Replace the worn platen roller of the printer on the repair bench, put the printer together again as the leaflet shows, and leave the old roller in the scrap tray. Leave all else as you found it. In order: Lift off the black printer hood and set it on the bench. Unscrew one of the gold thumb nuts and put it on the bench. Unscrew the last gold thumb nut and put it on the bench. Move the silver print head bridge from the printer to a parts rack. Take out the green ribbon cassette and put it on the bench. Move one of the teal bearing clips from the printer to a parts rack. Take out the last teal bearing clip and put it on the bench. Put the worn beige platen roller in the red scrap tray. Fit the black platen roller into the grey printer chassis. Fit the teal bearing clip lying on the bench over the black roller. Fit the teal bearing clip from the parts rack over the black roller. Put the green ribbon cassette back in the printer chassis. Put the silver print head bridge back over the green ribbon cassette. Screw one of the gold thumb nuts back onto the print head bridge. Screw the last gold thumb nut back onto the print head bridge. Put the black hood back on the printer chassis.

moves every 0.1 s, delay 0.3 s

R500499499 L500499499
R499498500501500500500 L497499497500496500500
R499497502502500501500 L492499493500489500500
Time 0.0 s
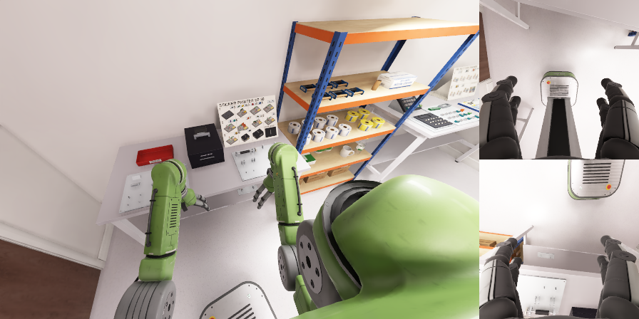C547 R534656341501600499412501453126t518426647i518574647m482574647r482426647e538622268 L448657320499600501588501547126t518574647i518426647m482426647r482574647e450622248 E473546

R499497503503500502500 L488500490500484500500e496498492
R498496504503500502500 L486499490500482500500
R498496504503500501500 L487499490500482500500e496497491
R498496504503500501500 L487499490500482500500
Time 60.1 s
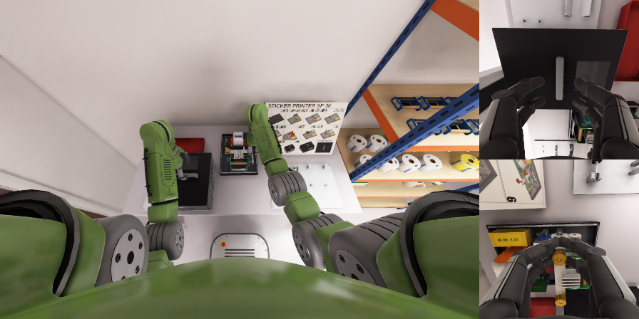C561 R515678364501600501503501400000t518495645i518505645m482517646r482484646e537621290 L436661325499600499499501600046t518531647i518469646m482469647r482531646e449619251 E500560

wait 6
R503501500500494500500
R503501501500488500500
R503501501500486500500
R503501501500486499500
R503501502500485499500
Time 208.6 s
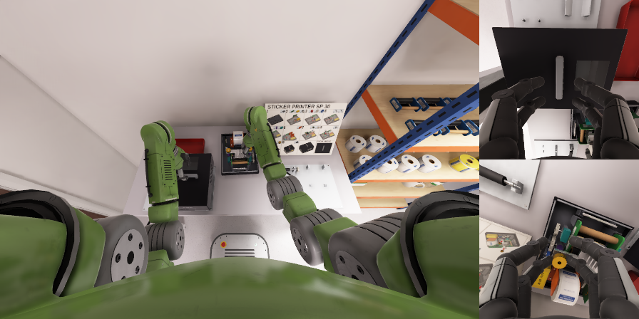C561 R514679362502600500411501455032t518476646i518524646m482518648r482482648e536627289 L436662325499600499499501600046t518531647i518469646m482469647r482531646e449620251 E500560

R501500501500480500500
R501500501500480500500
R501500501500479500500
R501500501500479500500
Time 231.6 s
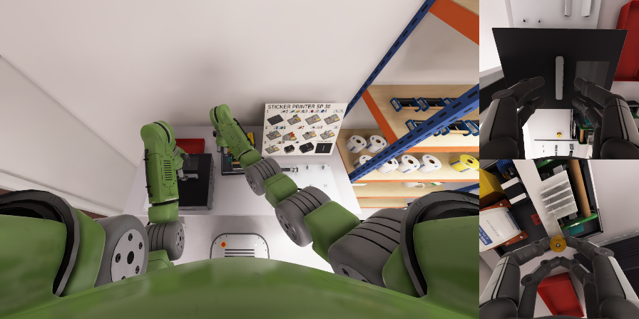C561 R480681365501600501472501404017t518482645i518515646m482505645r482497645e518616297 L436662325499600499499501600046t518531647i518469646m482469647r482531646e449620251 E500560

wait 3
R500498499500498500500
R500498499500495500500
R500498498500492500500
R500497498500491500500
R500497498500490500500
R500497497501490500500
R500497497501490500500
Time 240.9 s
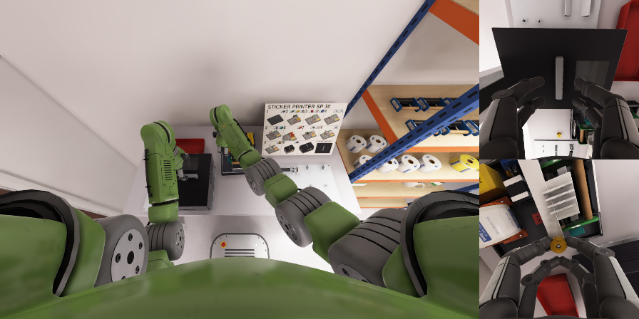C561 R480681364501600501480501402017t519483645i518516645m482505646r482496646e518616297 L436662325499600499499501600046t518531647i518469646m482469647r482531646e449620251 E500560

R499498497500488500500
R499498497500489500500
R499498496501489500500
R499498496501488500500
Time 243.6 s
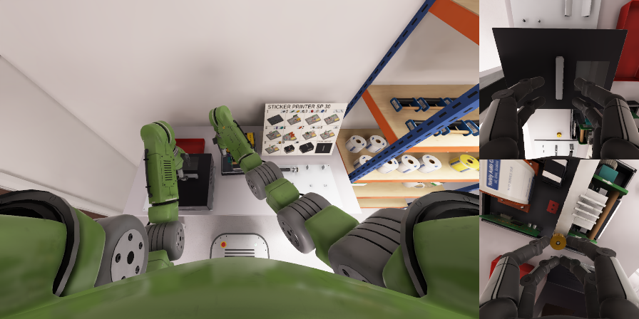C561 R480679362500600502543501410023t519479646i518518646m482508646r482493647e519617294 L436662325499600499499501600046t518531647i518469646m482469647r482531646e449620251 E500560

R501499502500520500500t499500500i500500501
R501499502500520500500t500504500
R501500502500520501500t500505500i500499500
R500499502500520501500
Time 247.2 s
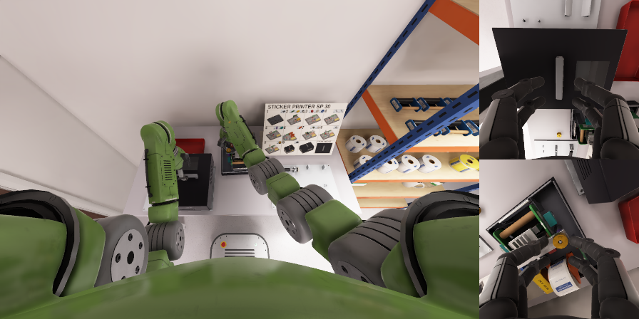C561 R486678368500600499412501548031t518477646i518524647m482523647r482476646e521618298 L436662325499600499499501600046t518531647i518469646m482469647r482531646e449620251 E500560

R501499499
hold
hold
R500501499
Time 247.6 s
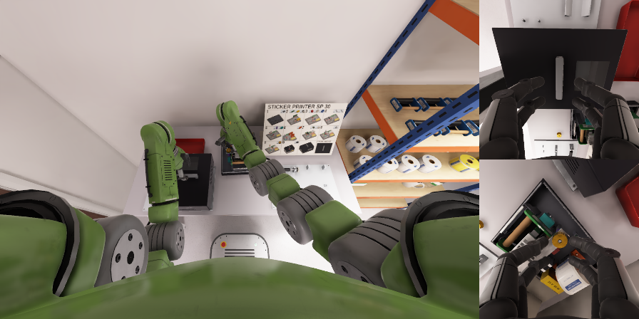C561 R487678368500600499420500561031t518477646i518524647m482523647r482476646e522618298 L436662325499600499499501600046t518531647i518469646m482469647r482531646e449620251 E500560

R499502499
R499502499499500501500
R500501499
R501500499500500500500
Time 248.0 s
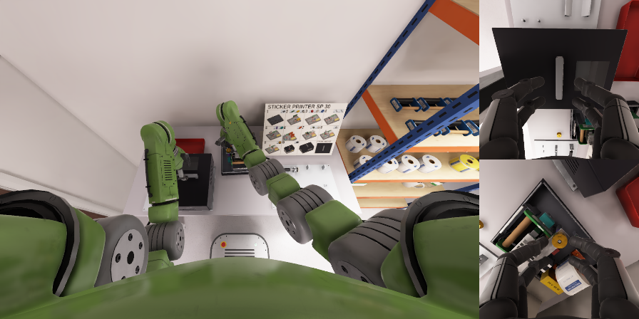C561 R487679368500600499420501560031t518477646i518524647m482523647r482476646e522618298 L436662325499600499499501600046t518531647i518469646m482469647r482531646e449620251 E500560

hold
hold
Rt500508500i500491500
Rt500514501i500493502
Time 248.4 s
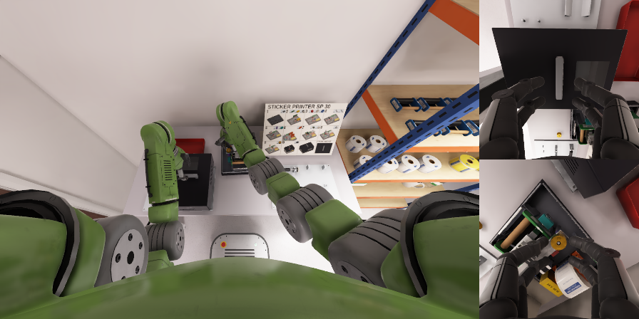C561 R486679368500600498420501560031t518477646i518524647m482523647r482476646e521618298 L436662325499600499499501600046t518531647i518469646m482469647r482531646e449620251 E500560

Rt500514500i500493501
Rt500515499i500492500
Rt500518496i500490499
Rt500521493
Rt499526488
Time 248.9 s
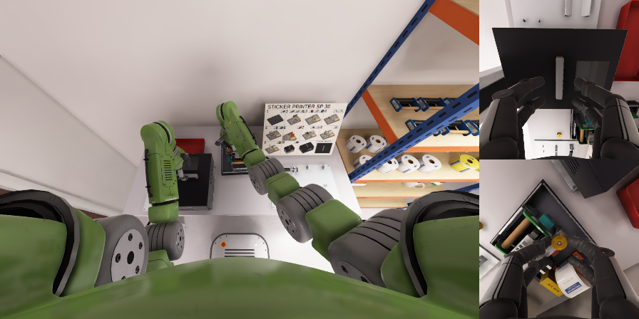C561 R486679368500600498420501560020t519483649i518520649m482523647r482476646e521618298 L436662325499600499499501600046t518531647i518469646m482469647r482531646e449620251 E500560

Rt499528485
Rt499528485
hold
hold
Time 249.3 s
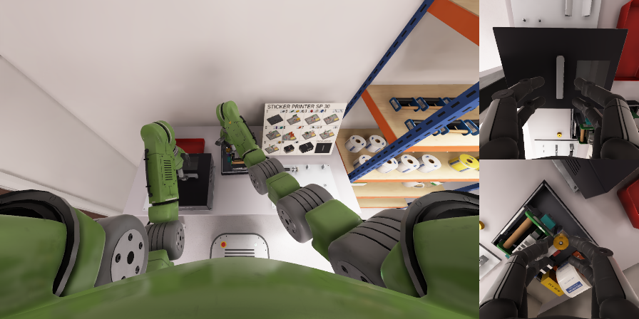C560 R486679368500600498420501560018t519486650i518521650m482523647r482476646e521618299 L436662325499600499499501600046t518531647i518469646m482469647r482531646e449620252 E500560

R497501502500499500500
R496501503500492500500
R495501504501485499500
R495501504501481499500
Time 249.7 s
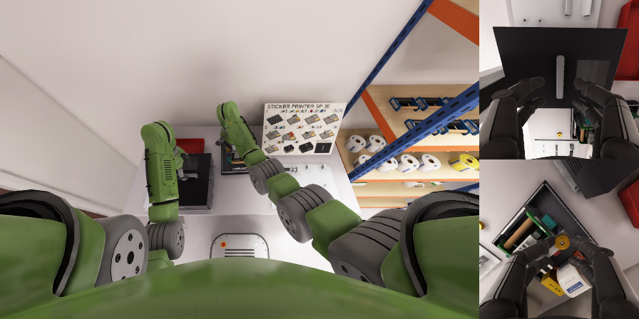C560 R486679368499600498420501560018t519488649i518522650m482523647r482476646e521618299 L435662326499600499499501600046t518531647i518469646m482469647r482531646e448620252 E500560

R494501503500480500500
R494501503500480500500
R493499504501480500500t500505497
R492499503501480500500t499507496
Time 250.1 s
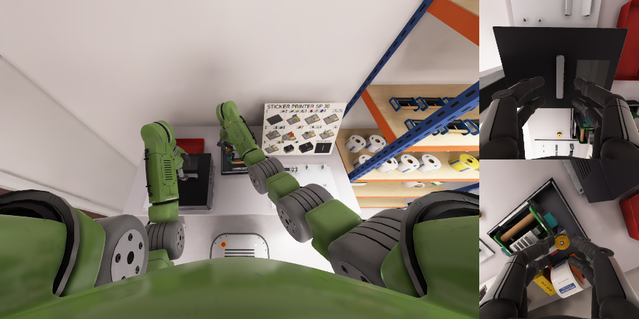C560 R486679368500600499411500546018t519488649i518522650m482523647r482476646e520617300 L435662326499600499499501600046t518531647i518469646m482469647r482531646e448620252 E500560

R492499502501480500500t499511494
R494499501501480500500t498518492
R495499500501480500500t498525489
R495499499501480501500t498525488
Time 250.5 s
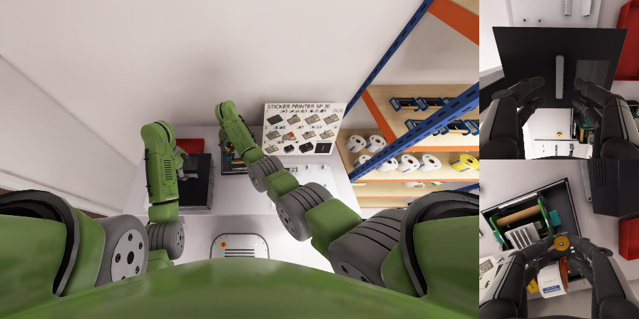C560 R484679369500600498402501519019t519485648i518521650m482523647r482476646e519616300 L435662325499600499499501600046t518531647i518469646m482469647r482531646e448620252 E500560

R494499498500480501500
R493499498500480500500
R492499498500480500500
R492499497500480500500
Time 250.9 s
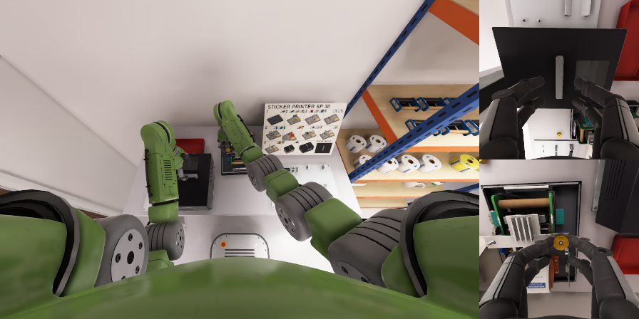C561 R484679369501600499400501491018t517487648i518521651m482523647r482476646e519615300 L436662325499600499499501600046t518531647i518469646m482469647r482531646e448620251 E500560

R493499496500480501500
R500499499500507500500
hold
Rt502505499
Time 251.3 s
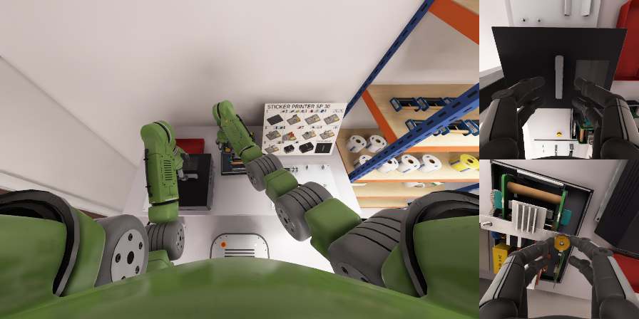C561 R482679368501600499407501463018t517488647i518522651m482523647r482476646e518614300 L435662325499600499499501600046t518531647i518469646m482469647r482531646e448620251 E500560

Rt505506499
Rt506510498
Rt505515496
R499499497500500500500t501509498i500495499
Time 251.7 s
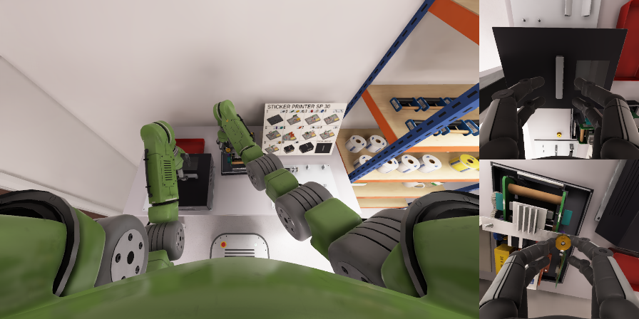C561 R483679369501600498405501469016t517489647i518521650m482523647r482476646e519614300 L436662325499600499499501600046t518531647i518469646m482469647r482531646e448620251 E500560

R499498496t498500499i500499500
Rt498498499i500501500m500501500r500499500
R499498497t498498499i500501499m500502500r500498500
Rt498498499i500503499m500503500r500497500
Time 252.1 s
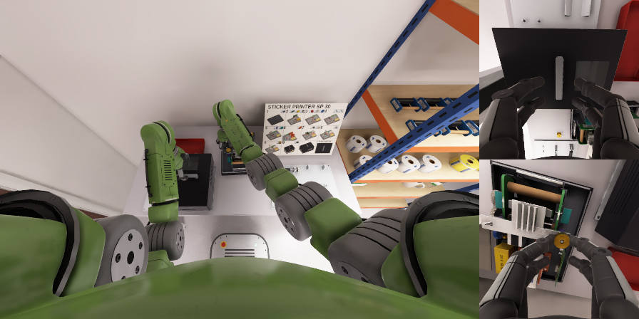C561 R483679369502600499405501469016t522488649i518520651m482523647r482476646e519614300 L436662325499600499499501600046t518531647i518469646m482469647r482531646e449620251 E500560

Rt499498499i500503499m500504500r500496500
Rt499492498i500507498m500507500r500493500
Rt499491498i500504498m500504500r500495500
Rt499495499i500501498m500501500r500499500
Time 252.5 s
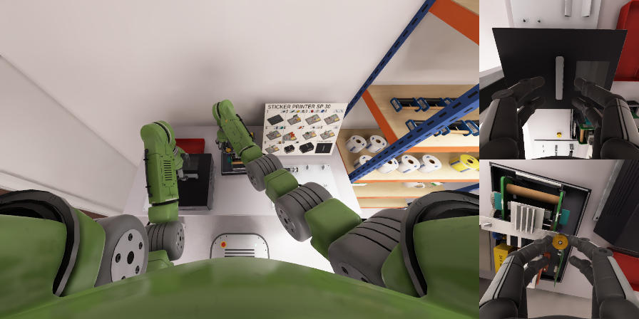C561 R483679368502600499405501469022t519483649i518521650m482525647r482474646e519614300 L436662325499600499499501600046t518531647i518469646m482469647r482531646e449620251 E500560

Rt500500499i500498499m500497500r500502500
Rt500502500i500497499m500496500r500504500
Rt500502500m500495500r500504500
Rm500495500r500505500
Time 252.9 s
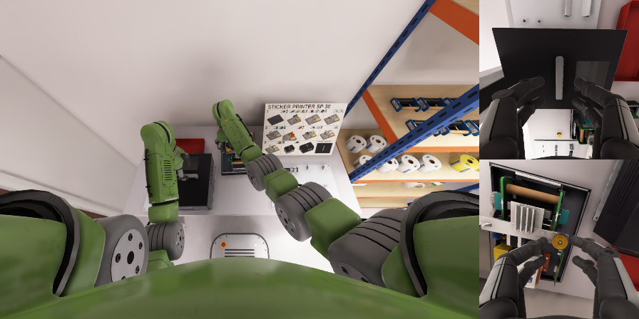C561 R483679368502600499405501469035t518475647i518526648m482530647r482469646e519614300 L436662325499600499499501600046t518531647i518469646m482469647r482531646e449620251 E500560

Rr500505500
hold
R500499499
R499499498
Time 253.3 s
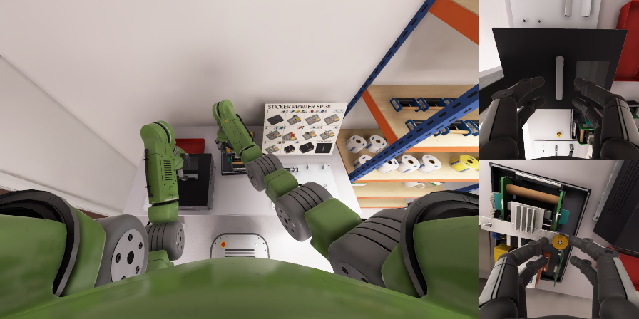C561 R483679368502600499405501469030t518477647i518523647m482525647r482474646e519614300 L436662325499600499499501600046t518531647i518469646m482469647r482531646e449620251 E500560

hold
R500499498
hold
hold
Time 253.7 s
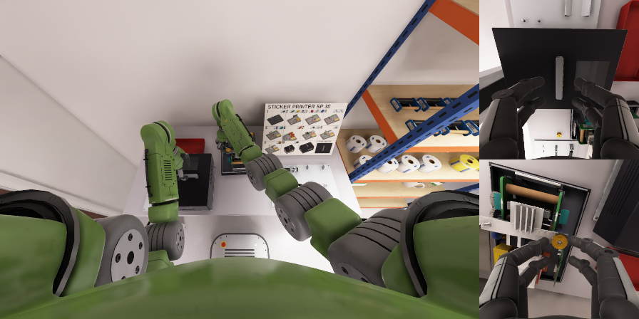C561 R482679368502600499405501469030t518477647i518523647m482523647r482477646e519614300 L436662325499600499499501600046t518531647i518469646m482469647r482531646e449620251 E500560

hold
R501501499
R501502499501500501500
R501502499
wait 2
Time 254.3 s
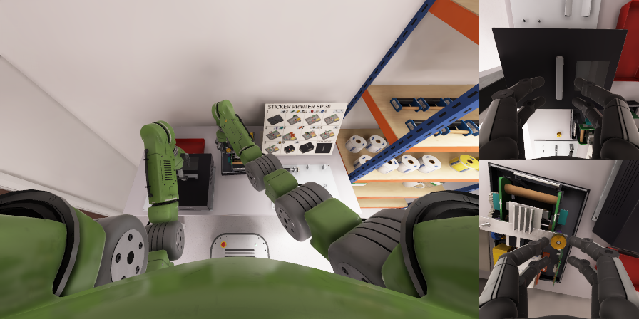C561 R482679368502600499405501469030t518477647i518523647m482523647r482477646e519614300 L436662325499600499499501600046t518531647i518469646m482469647r482531646e449620251 E500560

hold
Rt500505500i500494500m500495500r500504500
hold
Rt500505500i500494500m500495500r500504500
Rt500499500i500494500m500495500r500504500
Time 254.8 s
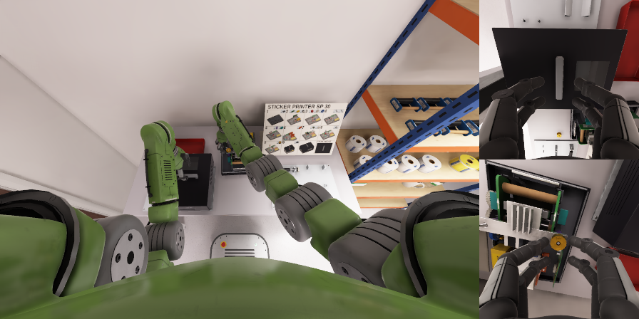C561 R482679368501600499405500469029t518478647i518523647m482523647r482477646e519615300 L436662325499600499499501600046t518531647i518469646m482469647r482531646e449620251 E500560

Rt500499500i500499500m500495500r500504501
Rm500495500r500504500
Ri500500499m500495500r500505500
Rm500495500r500506500
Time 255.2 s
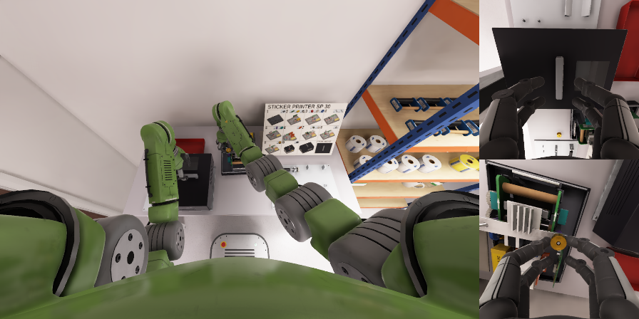C561 R482679368501600499405500469022t518480647i518518648m482516647r482482646e519615300 L436662325499600499499501600046t518531647i518469646m482469647r482531646e449620251 E500560

Rm500495500r500505500
Rm500495500r500505500
Rm500494500r500506500
Rr500505500
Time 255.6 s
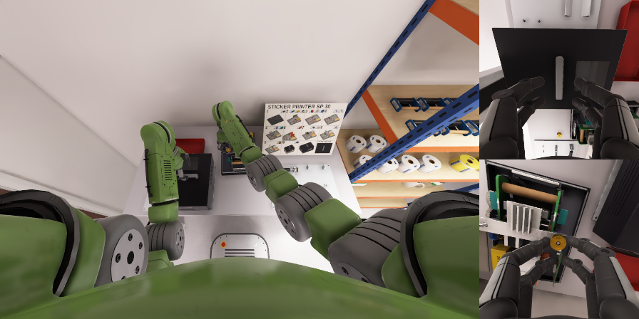C561 R482679368501600499405501469023t518480647i518519647m482510647r482488647e519615300 L436662325499600499499501600046t518531647i518469646m482469647r482531646e449620251 E500560

Rt500503499i500496498m500497498r500503498
Rt500507498i500491497m500493496r500507496
Rt500508497i500489496m500490495r500509495
hold
Rt500507498i500489497
hold
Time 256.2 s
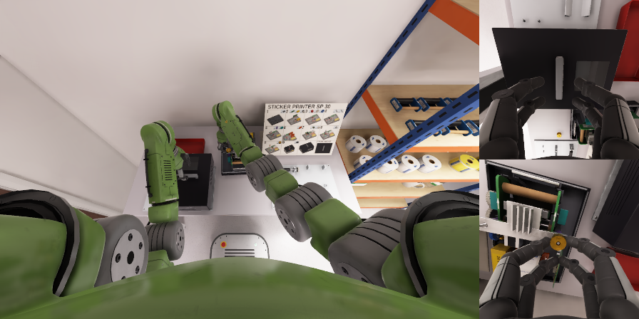C561 R482680368501600499405501469020t518482646i518517646m482505646r482493646e519615300 L436662325499600499499501600046t518531647i518469646m482469647r482531646e449620251 E500560

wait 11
R501499499500497500500
R501499499500491500500
R501499499500486500500
R501499499501484500500
R502499499501484500500
R502499499500484500500
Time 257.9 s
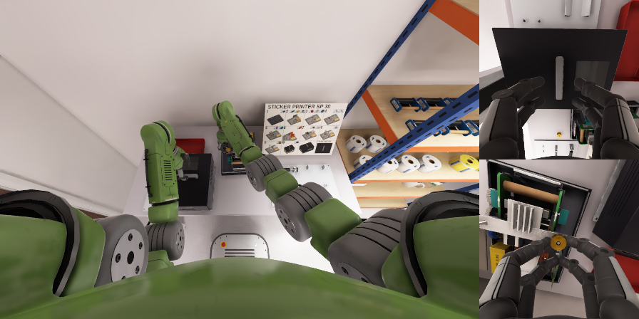C561 R482679368501600499407500464020t518482647i518517647m482505646r482493646e519615300 L436662325499600499499501600046t518531647i518469646m482469647r482531646e449620251 E500560

R502499499500488500500
R503499500500494500500
R503499500
hold
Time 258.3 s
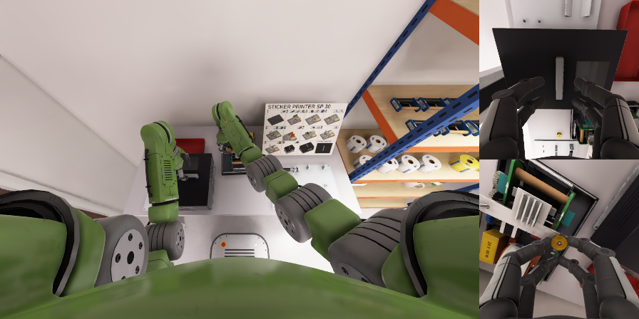C561 R482679368501600500417500444020t518483646i518519647m482505646r482493646e519615300 L436662325499600499499501600046t518531647i518469646m482469647r482531646e449620251 E500560

hold
Rt500502499i500493498m500496498r500504498
Rt501500500i500499500m500499500r500501500
Rt500499500i500501500m500501500r500499500
Rt500498500i500501500m500502500r500498500
Rt500497500i500501500m500502500r500498500
Rt500497500i500501500m500503500r500497500
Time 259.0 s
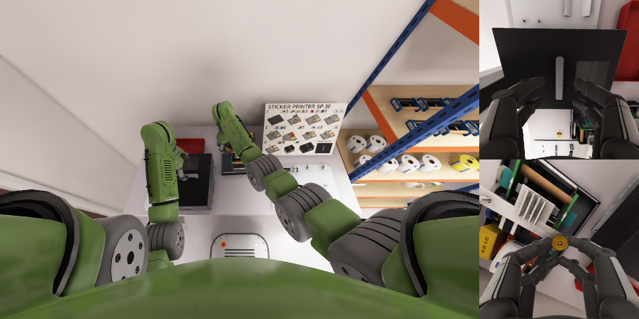C561 R482679368501600499420500440021t518483646i518520648m482505646r482493646e519614300 L436662325499600499499501600046t518531647i518469646m482469647r482531646e449620251 E500560

Rt500499500i500501499
Rt500501500
Rt500503500
hold
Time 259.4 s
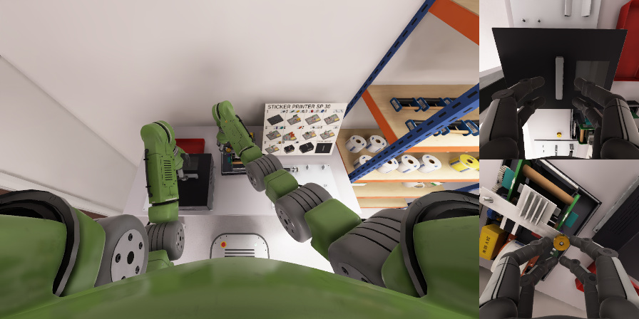C561 R482679368501600500420500440028t519480646i518524648m482508646r482490646e519614300 L436662325499600499499501600046t518531647i518469646m482469647r482531646e449620251 E500560

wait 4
Ri500499500
Rt500499500i500497500m500507500r500494500
Ri500495500m500509500r500493500
hold
hold
Ri500496499
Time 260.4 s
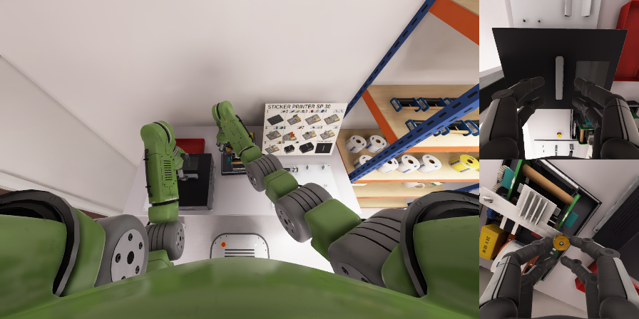C561 R482679368501600500420500440025t519483646i518524647m482511646r482487646e519614300 L436662325499600499499501600046t518531647i518469646m482469647r482531646e449620251 E500560

Ri500495499
hold
R503500499i500495499
Ri500494498
hold
R502499500
